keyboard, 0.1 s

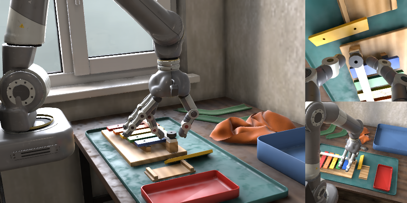R 34 356 1032, 0 100 0, -100 0 -5, 38, tips 0 -32 176, 30 124 158, 0 29 178, -30 125 157. Camera 1197, -1 25 97, 100 5 0

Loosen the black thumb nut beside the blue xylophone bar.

> x11 thumb 0 1 0 middle 0 -1 0
